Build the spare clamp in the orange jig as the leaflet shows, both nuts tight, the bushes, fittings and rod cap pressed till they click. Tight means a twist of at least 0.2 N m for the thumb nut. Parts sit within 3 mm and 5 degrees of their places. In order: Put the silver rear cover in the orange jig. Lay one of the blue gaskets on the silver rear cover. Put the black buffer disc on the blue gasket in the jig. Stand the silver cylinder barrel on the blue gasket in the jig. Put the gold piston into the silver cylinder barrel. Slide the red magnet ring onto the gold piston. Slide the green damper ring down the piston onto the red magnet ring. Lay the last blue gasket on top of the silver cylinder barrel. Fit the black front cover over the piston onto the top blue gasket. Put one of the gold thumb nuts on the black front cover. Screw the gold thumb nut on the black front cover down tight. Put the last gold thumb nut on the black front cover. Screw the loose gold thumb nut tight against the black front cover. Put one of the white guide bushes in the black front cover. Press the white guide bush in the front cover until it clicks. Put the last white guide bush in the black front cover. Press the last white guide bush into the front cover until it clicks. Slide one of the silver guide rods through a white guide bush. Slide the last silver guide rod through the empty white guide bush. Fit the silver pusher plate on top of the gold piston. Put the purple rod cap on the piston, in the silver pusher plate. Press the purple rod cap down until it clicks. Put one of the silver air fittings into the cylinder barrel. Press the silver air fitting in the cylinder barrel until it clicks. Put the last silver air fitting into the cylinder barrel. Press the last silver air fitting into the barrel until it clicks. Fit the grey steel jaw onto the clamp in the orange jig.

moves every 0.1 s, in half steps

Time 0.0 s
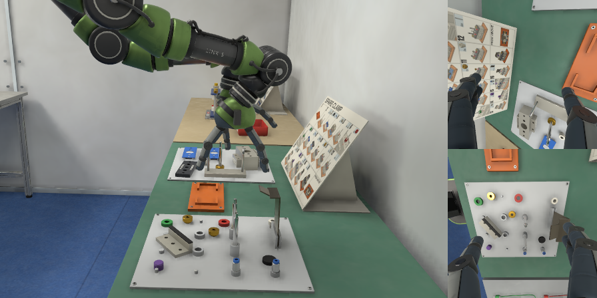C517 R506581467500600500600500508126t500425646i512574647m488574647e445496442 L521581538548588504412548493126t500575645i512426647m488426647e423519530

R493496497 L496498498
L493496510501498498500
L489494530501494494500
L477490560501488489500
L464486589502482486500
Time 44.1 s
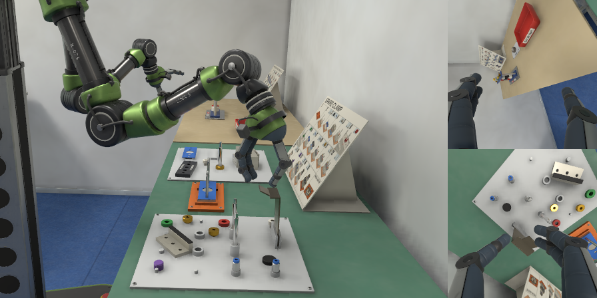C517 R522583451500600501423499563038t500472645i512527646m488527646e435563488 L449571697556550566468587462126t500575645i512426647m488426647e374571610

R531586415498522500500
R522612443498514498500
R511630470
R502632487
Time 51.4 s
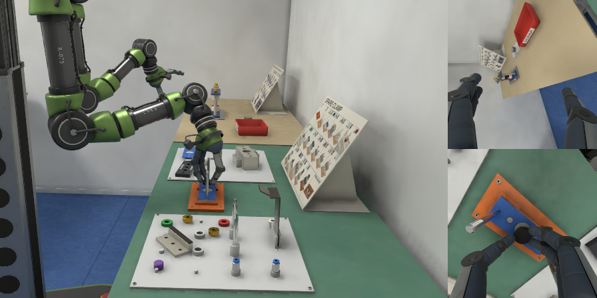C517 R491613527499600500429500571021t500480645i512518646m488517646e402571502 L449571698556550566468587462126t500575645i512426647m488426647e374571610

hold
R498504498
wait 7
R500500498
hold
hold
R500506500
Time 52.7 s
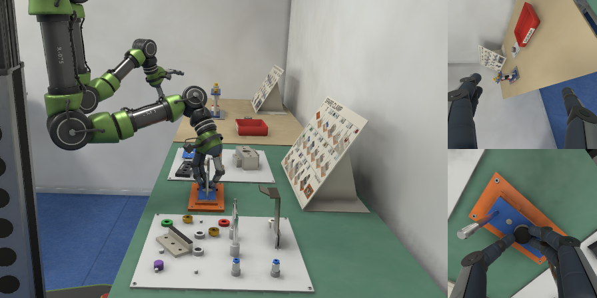C517 R491614527500600500429500571021t500480645i512518646m488517646e402571502 L449571698556550566468587462126t500575645i512426647m488426647e374571610

R500512500500502498500
R500512500
R500508500
R498506500500500500500
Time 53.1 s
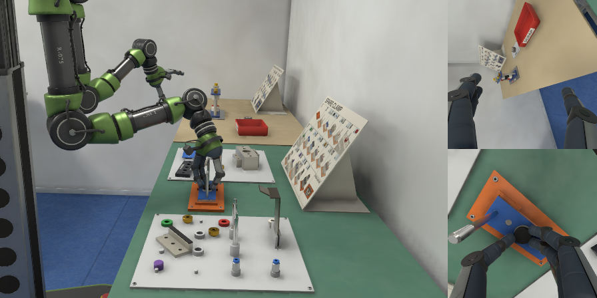C517 R491616527500600500430500571021t500480645i512518646m488517646e402571502 L449571698556550566468587462126t500575645i512426647m488426647e374571610

R498506500
hold
hold
R500500498
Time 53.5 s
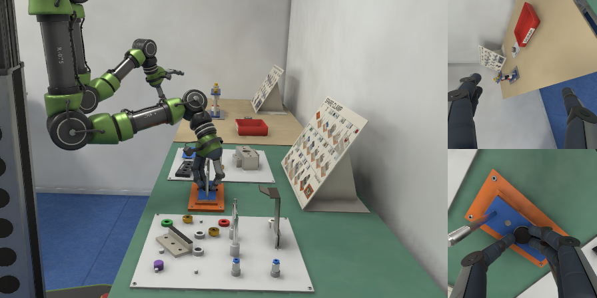C517 R491617528500600500430500571021t500479645i512518646m488517646e402571502 L449571698556550566468587462126t500575645i512426647m488426647e374571610

Rt500507498
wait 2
Rt500504499i500496499m500497499
Rt500501500i500499500m500500501
Rt500499500i500502500m500502500
Rt500497500i500503500m500503500
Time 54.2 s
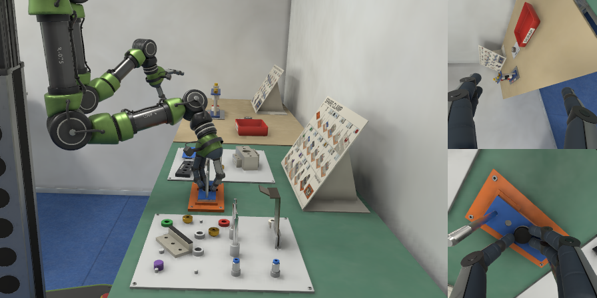C517 R491617528500600500430500571023t500478645i512519647m488518647e402571502 L449571698556550566468587462126t500575645i512426647m488426647e374571610

Rt500496500i500504500m500504500
Rt500495500i500506500m500507500
Rt500497500
Ri500505500m500506500
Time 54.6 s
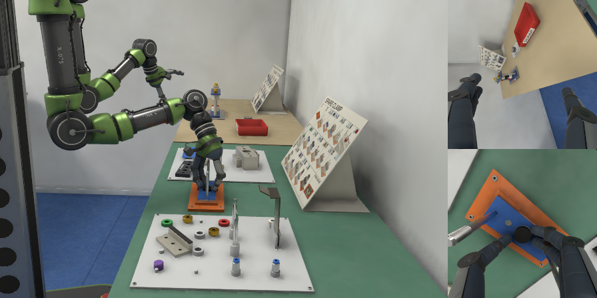C517 R491617528500600500430500571033t500474645i512524646m488523646e402571502 L449571698556550566468587462126t500575645i512426647m488426647e374571610

Ri500504500m500505500
hold
hold
R498498498
R498490498
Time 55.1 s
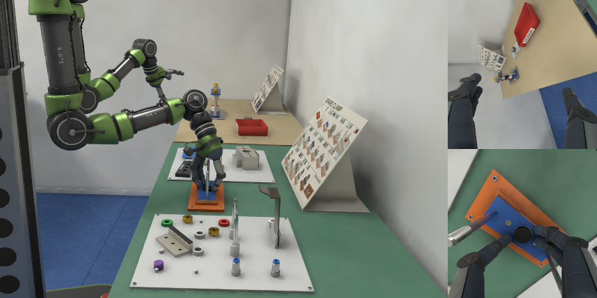C517 R491617528500600500430500571037t500473645i512528646m488528646e402571502 L449571698556550566468587462126t500575645i512426647m488426647e374571610

R498474500i500499500m500499500
R498468500t500502500
Rt500506498i500496499m500496499
Rt500501500i500499500m500499500
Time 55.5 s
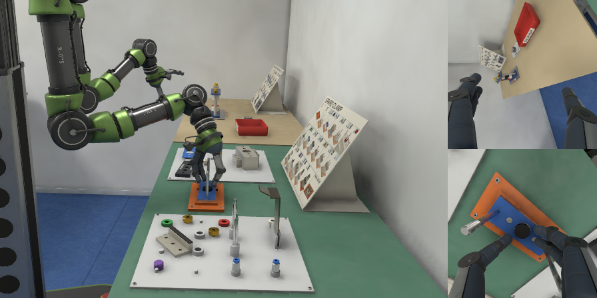C517 R491613528500600500430500571034t500475645i512527646m488527646e402571502 L449571698556550566468587462126t500575645i512426647m488426647e374571610

Rt500498500m500499500
R500498498t500496501
hold
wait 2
R500490522500488500500t500491500i500509500m500509500
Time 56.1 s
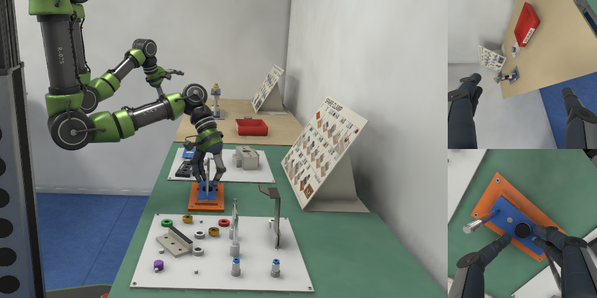C517 R491613528500600500430500571036t500473645i512526646m488526646e402571502 L449571698556550566468587462126t500575645i512426647m488426647e374571610

R503480550500476500500t500482500i500517500m500517500
R513470583500460500500t500481500i500519500m500519500
R523466606500450500500
R538466619500444500500m500507500
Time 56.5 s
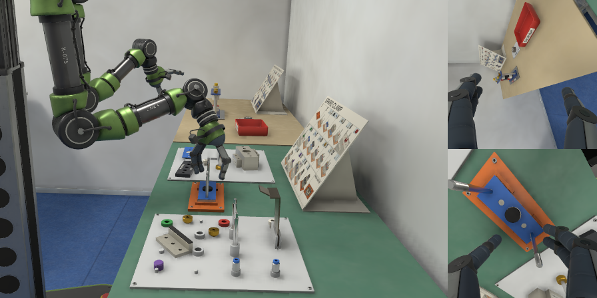C517 R493609538500600500418500558071t500455645i512543647m488543646e406571505 L449571698556550566468587462126t500575645i512426647m488426647e374571610

R551472621502444500500
R564478618502444500500
R574486615502446500500
R581490609502448500500
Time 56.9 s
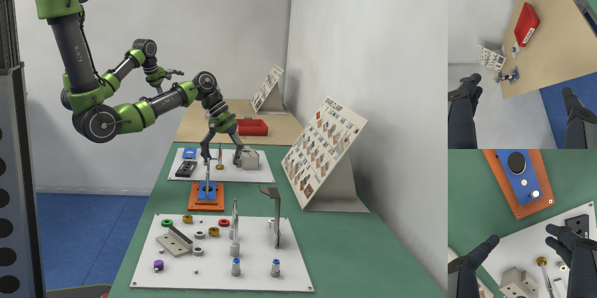C517 R503606558500600499404500529075t500453645i512546646m488546647e418568514 L449571698556550566468587462126t500575645i512426647m488426647e374571610

R585494609502450500500
R585496609502452500500
R583496609502454498500
R577496612502458498500
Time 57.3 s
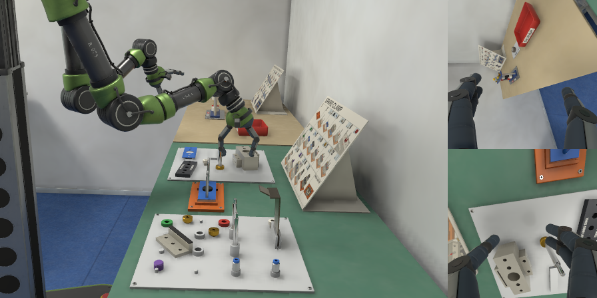C517 R517605576499600499400499502075t500453645i512546646m488546647e431562525 L449571698556550566468587462126t500575645i512426647m488426647e374571610

R568496616502462498500
R551496623502472500500
R532498622502482500500
R516508601
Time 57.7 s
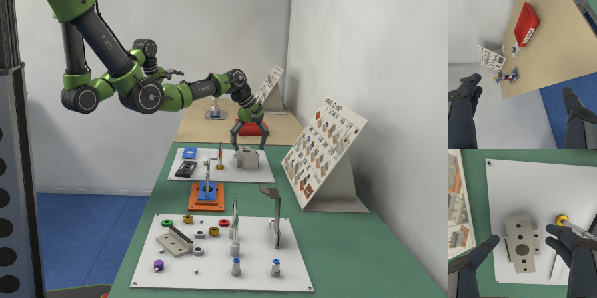C517 R526605595499600499401499485075t500453645i512546646m488546647e443552537 L449571698556550566468587462126t500575645i512426647m488426647e374571610

R505516572
R499516539502498498500
R499508516
hold
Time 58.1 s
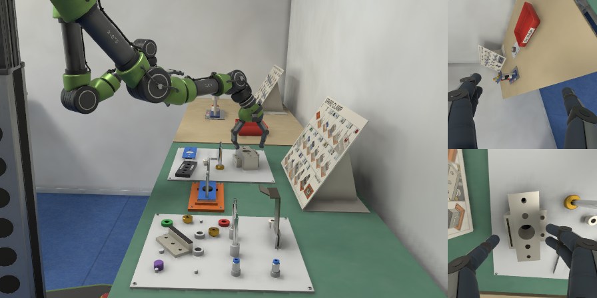C517 R527607605500600499402500483075t500453645i512546646m488546647e446547544 L449572698556550566468587462126t500575645i512426647m488426647e374571610

hold
hold
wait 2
R497516496
R497530496
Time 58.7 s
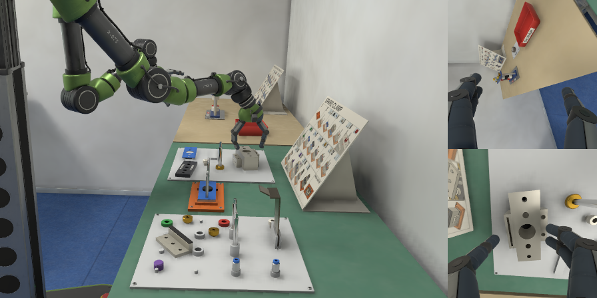C517 R527608605500600500402500483075t500453645i512546646m488546647e446547544 L449572698556550566468587462126t500575645i512426647m488426647e374571610

R497540496
R498536498
R498524498
hold
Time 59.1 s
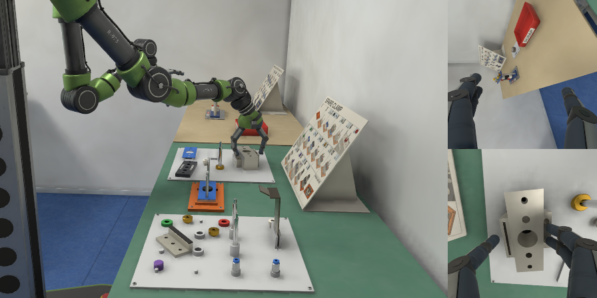C517 R527613605500600500402500483075t500453645i512546646m488546647e446546544 L449571698556550566468587462126t500575645i512426647m488426647e374571610

hold
hold
Rt500505500i500496500m500496500
Ri500495500m500495500
Rt500505500i500495500m500495500
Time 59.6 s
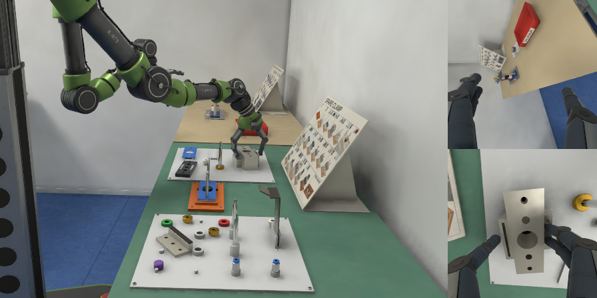C517 R527614605500600500402500483072t500455645i512545646m488544647e446546544 L449571698556550566468587462126t500575645i512426647m488426647e374571610

Rt500505500i500495500m500495500
Rt500505500i500495500m500495500
Rt500505500i500495500m500495500
Rt500501500i500499500m500500501
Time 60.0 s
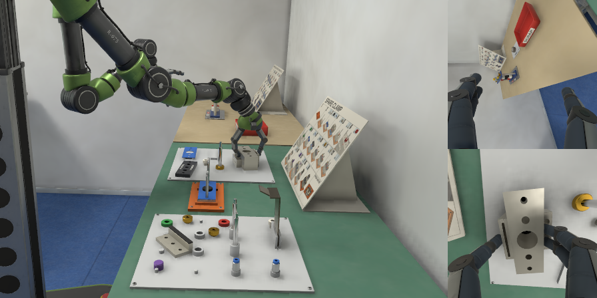C517 R527614605500600500402500483062t500461645i512539646m488539647e446547544 L449571698556550566468587462126t500575645i512426647m488426647e374571610

Rt500514498i500489499m500489499
Rt500529492i500478496m500478496
Rt500539485i500469492m500468491
R498494498t500538486
R498478498t500538485i500467491m500467491
R497454496t500538486
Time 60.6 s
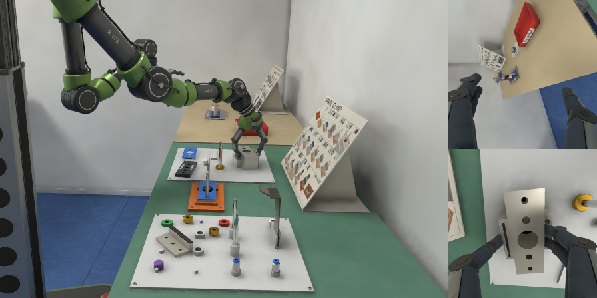C517 R527614605500600499402500483057t500464645i512538646m488538647e446547544 L449572698556550566468587462126t500575645i512426647m488426647e374571610

R499418496
R497388492
R490366479
R483364462500502502500
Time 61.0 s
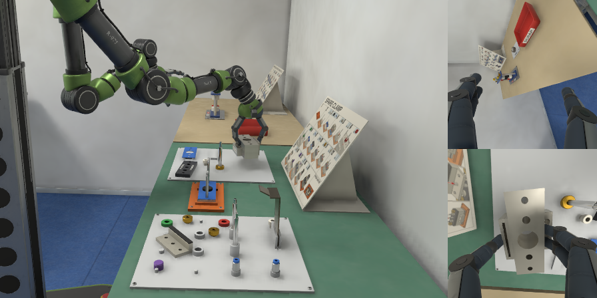C517 R526601604501600500402501483057t500464645i512538646m488538647e445548542 L449572698556550566468587462126t500575645i512426647m488426647e374571610

R472380434500504502500
R461406410500506502500
R451438389500508500500
R445462378500508500500
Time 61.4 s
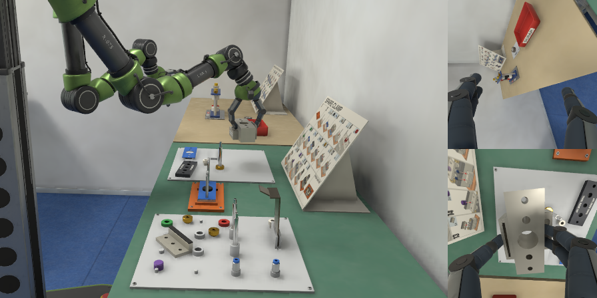C517 R521585592501600500401501485057t500464645i512538646m488538647e440554536 L449572698556550566468587462126t500575645i512426647m488426647e374571610

R442482372498508500500
R442490370498508502500
R442496370498508502500
R444498370500510502500
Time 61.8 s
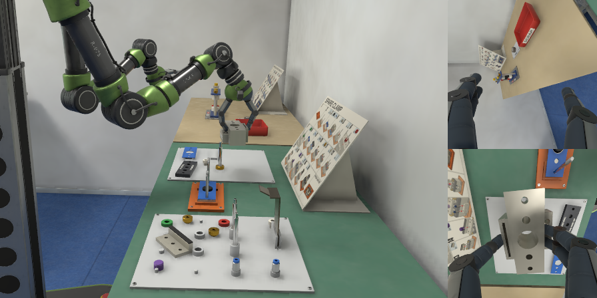C517 R512583572501600500401501490057t500464645i512538646m488538647e430563524 L449571698556550566468587462126t500575645i512426647m488426647e374571610

R444500370500510502500
R444500370498510500500
R442500370498508500500
R442498370498508500500
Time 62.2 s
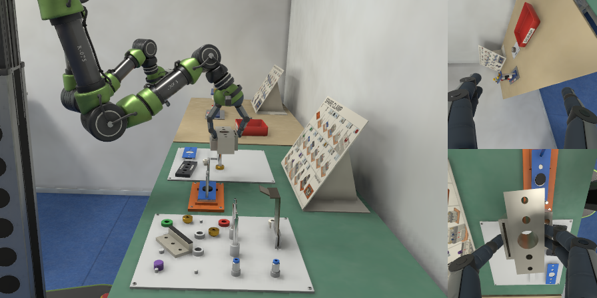C517 R505584554500600501400500494057t500464645i512538646m488538647e419568512 L449571698556550566468587462126t500575645i512426647m488426647e374571610

R442498372500508502500
R446500380500508502500
R454506403
R467510431498506500500
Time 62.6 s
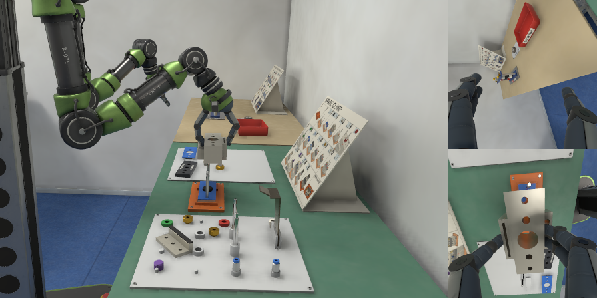C517 R495585532500600501400500499057t500464645i512538646m488538647e407571504 L449571697556550566468587462126t500575645i512426647m488426647e374571610

R481508461
hold
hold
hold
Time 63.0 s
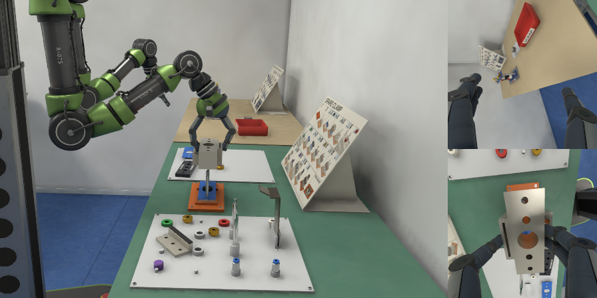C517 R493587527500600500400500501057t500464645i512538646m488538647e403571502 L449571698556550566468587462126t500575645i512426647m488426647e374571610

hold
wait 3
R498500500
R498506500500500502500
R498512500
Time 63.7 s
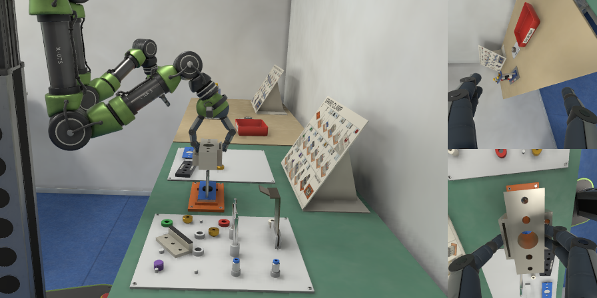C517 R493588527500600500400500501057t500464645i512538646m488538647e402571502 L449571698556550566468587462126t500575645i512426647m488426647e374571610

R498518498
R498534498
R496552499
R498568498
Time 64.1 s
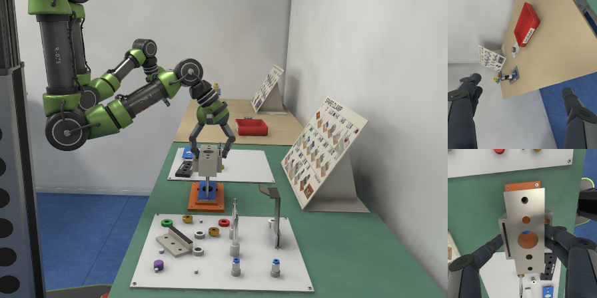C517 R493593527499600500400499501057t500464645i512538646m488538647e400571501 L449571698556550566468587462126t500575645i512426647m488426647e374571610

R496578499
R498572498
R498560498
R498536498
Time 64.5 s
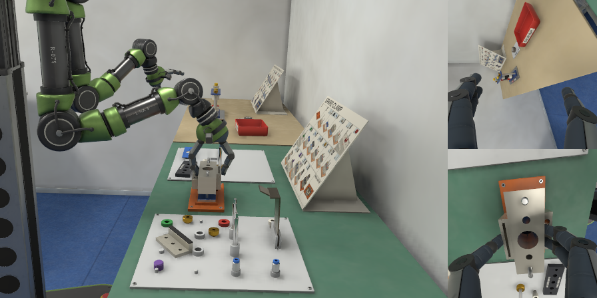C517 R493607527499600500400499501057t500464645i512538646m488538647e396571500 L449571698556550566468587462126t500575645i512426647m488426647e374571610

R498516498
hold
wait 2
R498500498t500520495i500483497m500483497
Rt500501500i500499500m500500501
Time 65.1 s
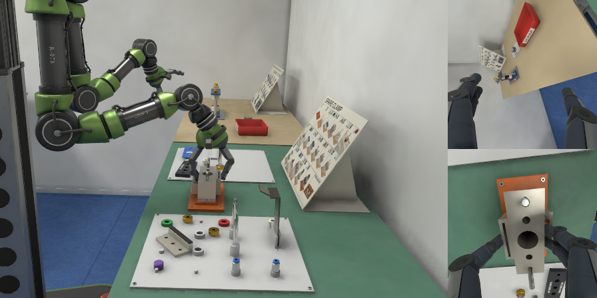C517 R493609527499600500400499501057t500464645i512538646m488538647e396571500 L449571698556550566468587462126t500575645i512426647m488426647e374571610

R498498498t500498500i500501500m500501500
Rt500498500i500503500m500503500
Rt500497500i500503500m500503500
Rt500494500i500506500m500506500
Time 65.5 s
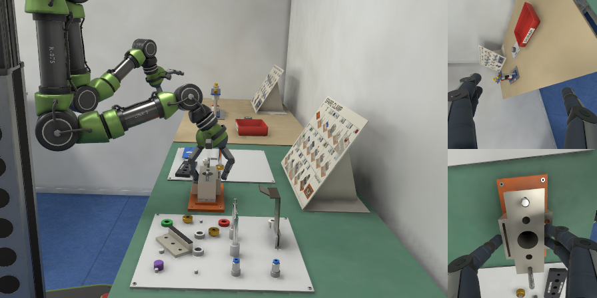C517 R493609527499600500400499501065t500460645i512542646m488542647e396571500 L449571698556550566468587462126t500575645i512426647m488426647e374571610

Rt500493501i500504500m500504500
Rt500495500i500502500
Rt500498500
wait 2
R498498500
R498490500
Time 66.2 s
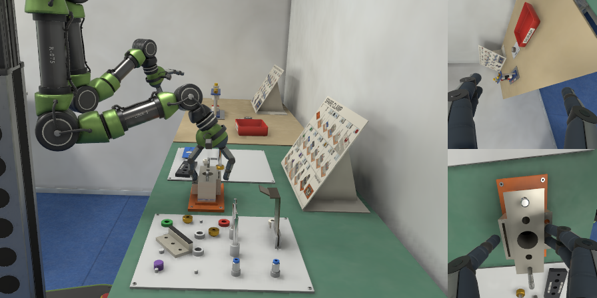C517 R493609527499600500400499501073t500454645i512545647m488545647e396571500 L449571698556550566468587462126t500575645i512426647m488426647e374571610

R498474500
R498460498500500498500
R498456498
R500464498
